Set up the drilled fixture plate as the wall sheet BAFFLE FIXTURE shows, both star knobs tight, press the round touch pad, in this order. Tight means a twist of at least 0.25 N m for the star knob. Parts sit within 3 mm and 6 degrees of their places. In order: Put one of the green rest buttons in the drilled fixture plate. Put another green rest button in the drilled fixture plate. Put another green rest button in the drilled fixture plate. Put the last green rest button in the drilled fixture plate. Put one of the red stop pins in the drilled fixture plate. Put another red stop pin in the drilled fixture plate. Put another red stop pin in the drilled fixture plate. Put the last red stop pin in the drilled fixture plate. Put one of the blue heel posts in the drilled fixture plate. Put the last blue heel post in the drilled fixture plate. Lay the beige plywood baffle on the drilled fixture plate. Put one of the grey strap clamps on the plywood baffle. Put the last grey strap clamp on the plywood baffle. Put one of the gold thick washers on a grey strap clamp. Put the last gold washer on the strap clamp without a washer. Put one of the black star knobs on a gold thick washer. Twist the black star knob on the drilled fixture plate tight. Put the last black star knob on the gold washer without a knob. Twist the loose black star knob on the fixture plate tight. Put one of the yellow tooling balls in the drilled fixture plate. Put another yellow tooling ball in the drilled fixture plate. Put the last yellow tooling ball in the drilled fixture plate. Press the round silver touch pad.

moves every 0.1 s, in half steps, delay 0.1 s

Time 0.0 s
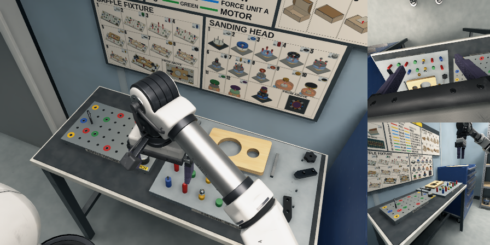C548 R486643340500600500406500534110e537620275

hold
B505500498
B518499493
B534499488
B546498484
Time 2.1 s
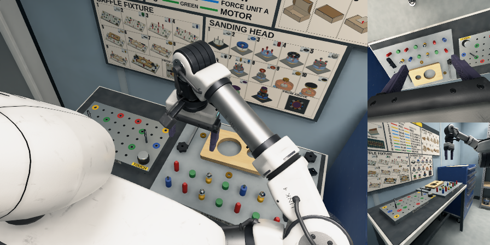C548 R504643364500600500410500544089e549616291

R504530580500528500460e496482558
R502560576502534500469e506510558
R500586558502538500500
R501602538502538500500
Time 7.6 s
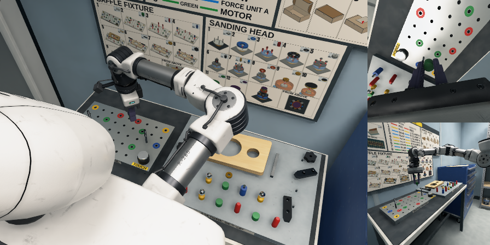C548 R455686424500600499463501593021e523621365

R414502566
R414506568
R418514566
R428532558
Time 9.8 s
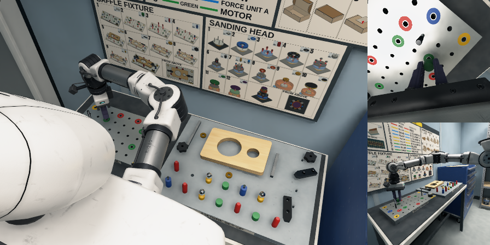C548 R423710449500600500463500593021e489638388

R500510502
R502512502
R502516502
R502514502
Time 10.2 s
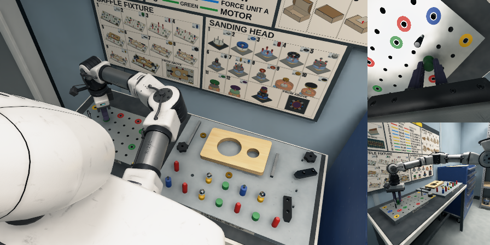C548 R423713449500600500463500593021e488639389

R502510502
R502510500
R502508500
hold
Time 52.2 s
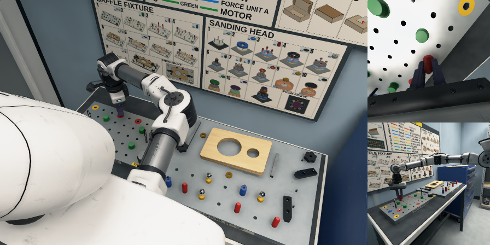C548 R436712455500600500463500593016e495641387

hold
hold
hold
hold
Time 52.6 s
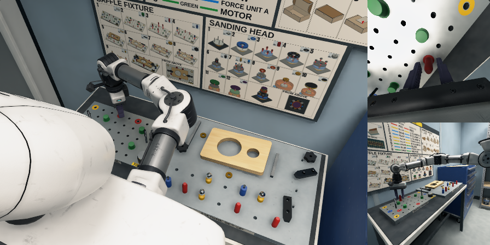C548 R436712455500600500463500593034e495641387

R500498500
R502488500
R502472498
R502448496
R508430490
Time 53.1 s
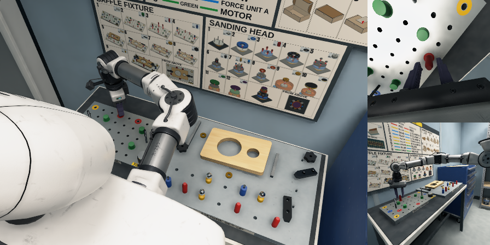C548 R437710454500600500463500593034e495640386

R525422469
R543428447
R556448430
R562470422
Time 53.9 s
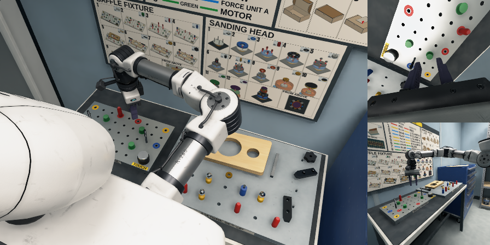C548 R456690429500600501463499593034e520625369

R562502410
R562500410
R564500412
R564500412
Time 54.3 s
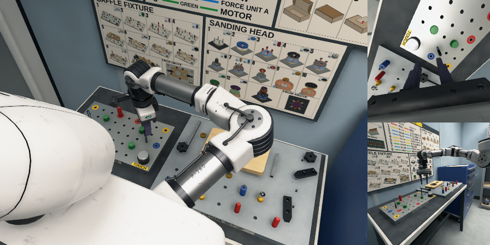C548 R469690411500600501463499593034e535623353

R566500412
R566502410
R566504410
R564506412
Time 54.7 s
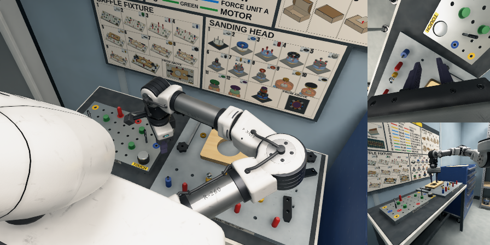C548 R483690392500600501463499593034e546622332

R560512416
R554520425
R544530437
R533538451
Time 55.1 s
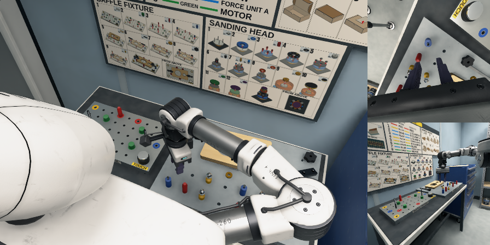C548 R495693375500600500463500593034e552624308

R521542469
R512540486
R506532496
R502522500
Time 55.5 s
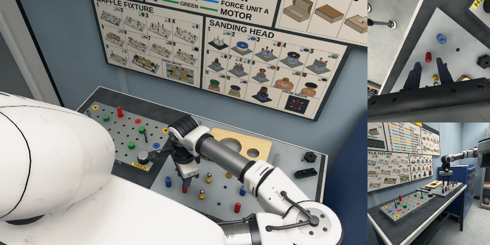C548 R498701370500600500463500593034e553628299

hold
hold
R500502500
R502514502
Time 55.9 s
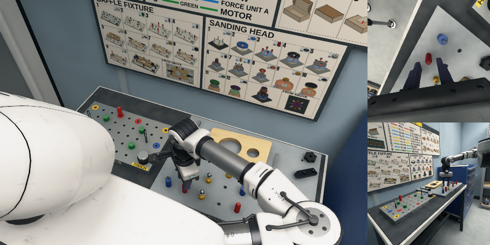C548 R499703370500600500463500593034e553630299

R502528502
R502536502
R502538500
R502532500
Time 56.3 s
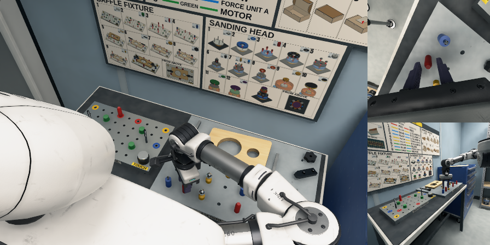C548 R499709370500600500463500593034e554632300

R502522500
R500512500
hold
R500500500
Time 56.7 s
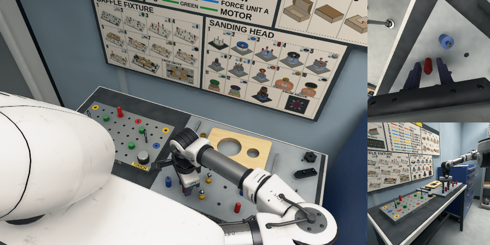C548 R499714370500600500463500593034e554635301

R500500500500500500472
hold
R500500500
hold
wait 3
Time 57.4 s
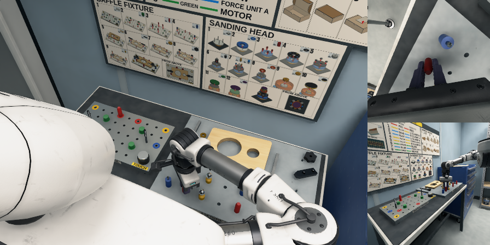C548 R499713370500600500463500593016e554635301

hold
R500498500
R500486500
R502470500
R502448500
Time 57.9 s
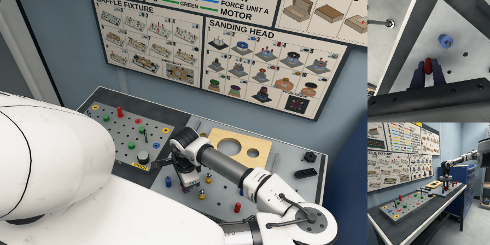C548 R499712370500600500463500593016e554634301

R500430500
R494414508
R487408522
R473420547
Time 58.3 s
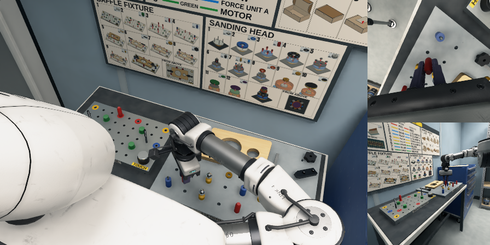C548 R499696371500600500463500593016e553627299

R462442569
R452468585
R446488591
R444496594
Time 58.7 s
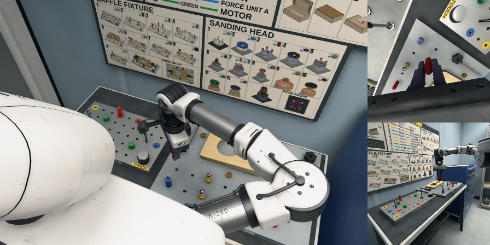C548 R490686386500600499463501593016e550620315

R444498594
R442498592
R442500592
R446502591
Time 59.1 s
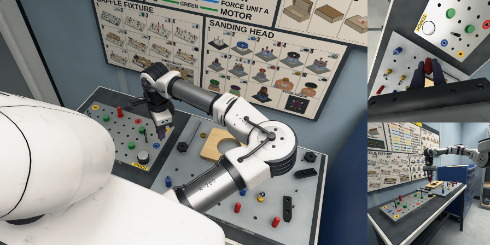C548 R479685405500600499463501593016e543619338

R448504591
R448504591
R444504592
R444510592
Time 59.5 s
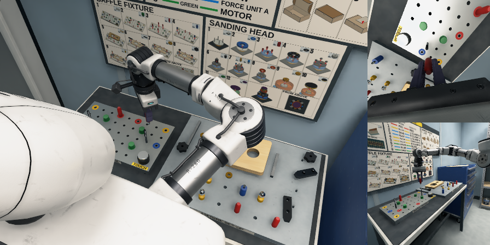C548 R467686425500600499464501593016e531621357

R446518587
R456536577
R468552563
R479562543
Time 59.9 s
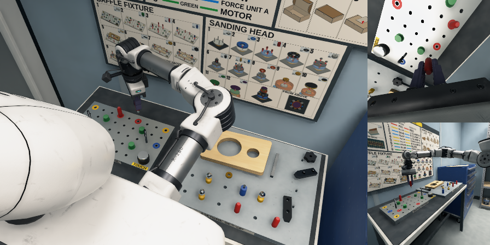C548 R458689440500600499463501593016e517626372

R489566524
R496560510
R500548504
R500532500
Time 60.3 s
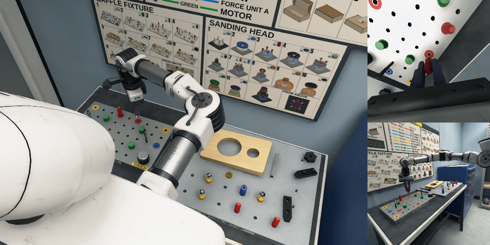C548 R454703446500600500463500593016e512633377

R500522500
R500512500
hold
hold
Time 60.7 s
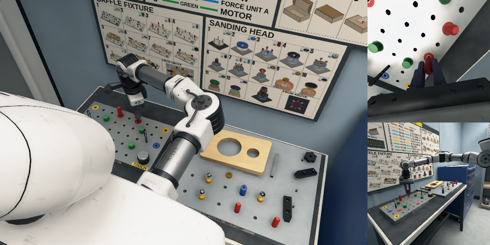C548 R454707446500600500463500593016e512636378

hold
R502500500
R502502500
R500506500
R500510500
R500510500
R500510500
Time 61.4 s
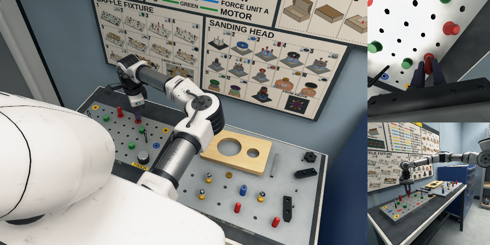C548 R455709446500600500463500593016e512636378

R500512500
R500512500
R498512500
R498510500
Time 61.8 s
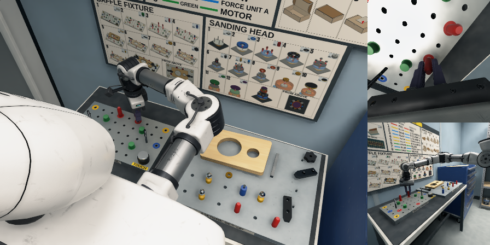C548 R455711446500600500463500593016e512638378

hold
R500502498
hold
hold
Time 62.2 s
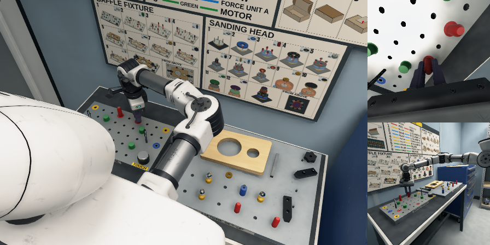C548 R454713447500600500463500593016e512638378

R500500500500500500518
hold
hold
hold
R500500500
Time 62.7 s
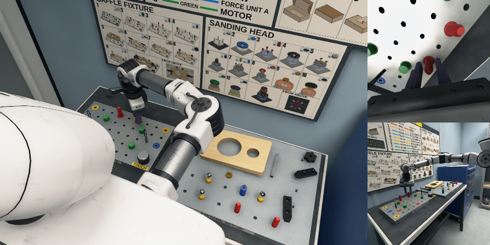C548 R454713446500600500463500593034e512638378

hold
R500492500
R500480500
R502460498
R504440498
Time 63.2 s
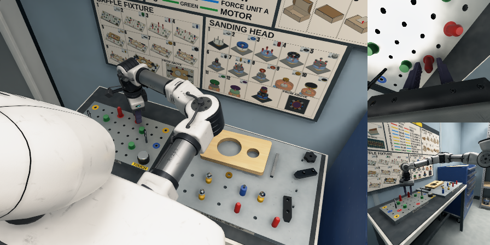C548 R454711446500600500463500593034e512637378

R516428486
R535428465
R553438445
R564456432
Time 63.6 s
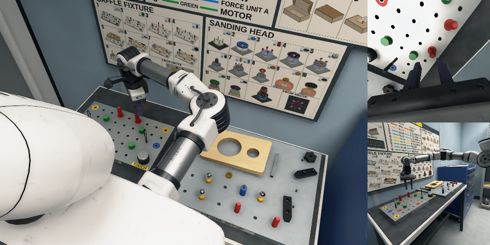C548 R458697443500600501463500593034e516630374

R566474424
R568486420
R570494420
R574498422
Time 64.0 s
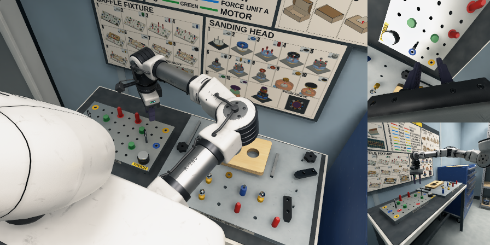C548 R471690428500600501463499593034e531624359

R574502422
R572502422
R570500422
R572500420
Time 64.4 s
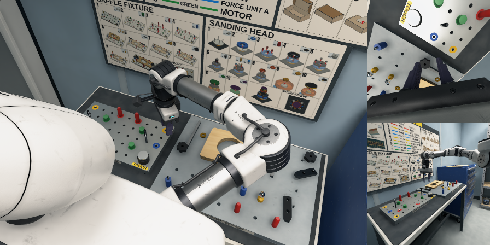C548 R487690411500600501463499593034e543623340

R574500420
R574498420
R572498420
R570500418
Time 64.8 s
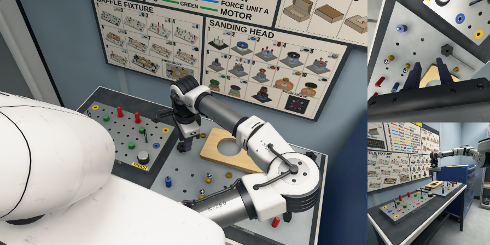C548 R502690394500600501463499593034e550623318

R570502420
R572502422
R574504422
R574504420
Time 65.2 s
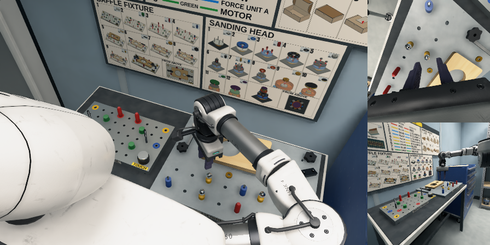C548 R515690380500600501463499593034e552624294

R570508420
R564512424
R554522435
R545532449
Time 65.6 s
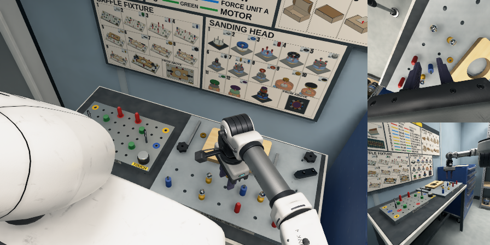C548 R531692361500600501463499593034e548627272

R533540465
R519540477
R508534490
R502526496
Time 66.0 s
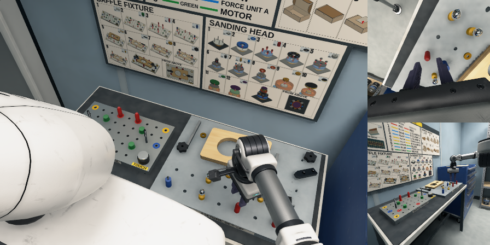C548 R538699353500600500463500593034e545632262

R500518500
hold
hold
hold
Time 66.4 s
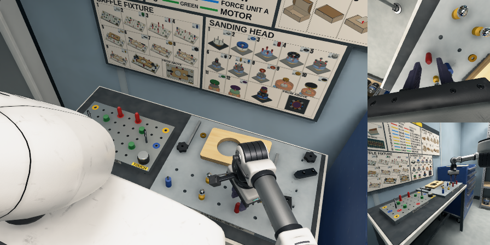C548 R539703352500600500463500593034e545634262

R500514500
R502528502
R502538502
R502538500
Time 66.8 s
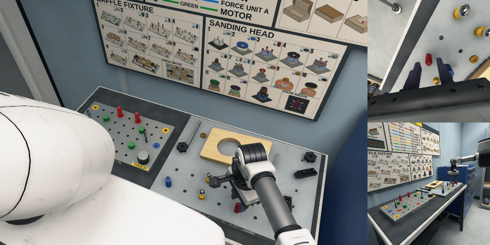C548 R539706352500600500463500593034e545635263

R500532500
R500522500
R500510500
hold
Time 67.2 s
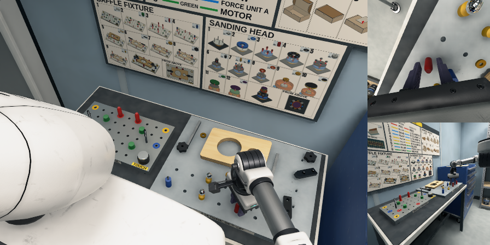C548 R539713352500600500463500593034e546639263

hold
R500500500500500500472
hold
hold
hold
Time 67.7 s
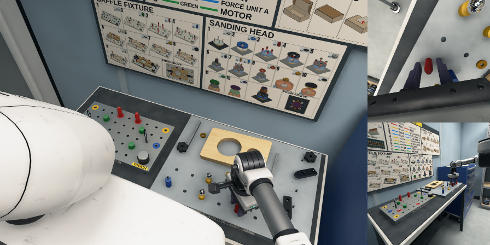C548 R539713352500600500463500593026e546639263

hold
hold
R500498500
R500486500
R498470500
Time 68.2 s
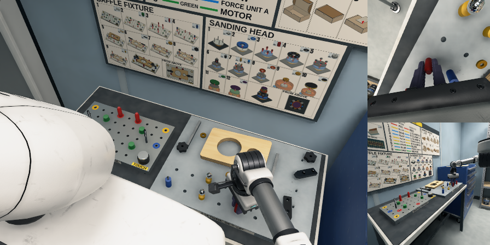C548 R539713352500600500463500593016e546639263

R494448502
R486432508
R463432525
R435446540
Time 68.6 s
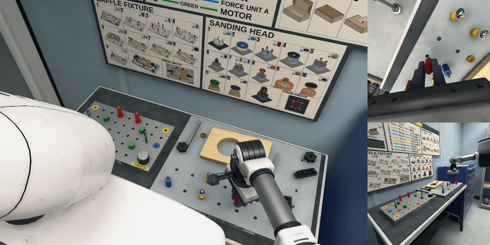C548 R537701354500600500464500593016e545633263

R417464550
R411478554
R409488556
R408494559
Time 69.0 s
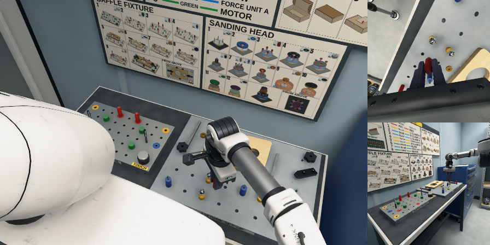C548 R520694364500600500464500593016e549627277

R406496559
R405498557
R405498557
R406498559
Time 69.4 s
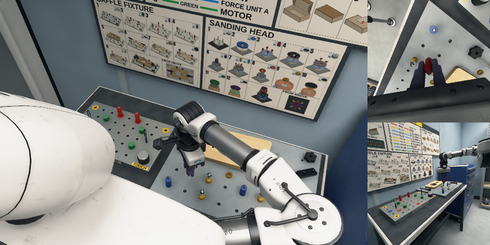C548 R500694376500600500463500593016e552624300

R406498561
R406500561
R406500559
R405500557
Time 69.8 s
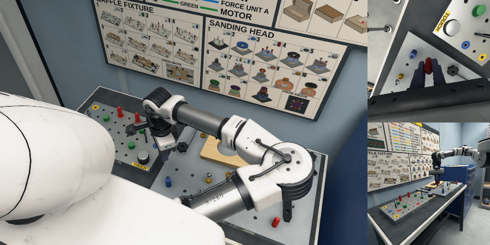C548 R480693389500600500464500593016e548622326

R405500557
R407500557
R406500559
R406500559
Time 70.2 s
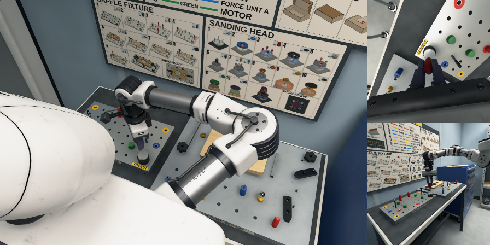C548 R460694401500600500464500593016e537621350

R404500561
R406500561
R408500561
R408500559
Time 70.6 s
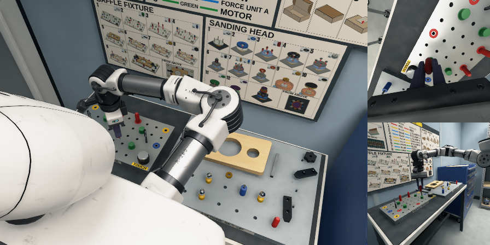C548 R440694414500600500463500593016e521622368

R407502557
R407504555
R411512552
R419522550
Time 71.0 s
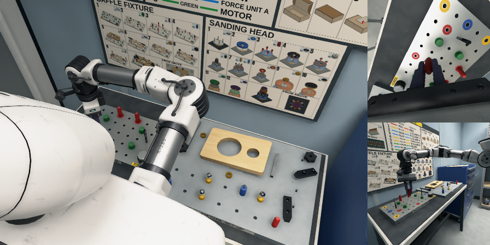C548 R421694426500600500464500593016e502625381

R431530544
R445536535
R465538523
R482538512
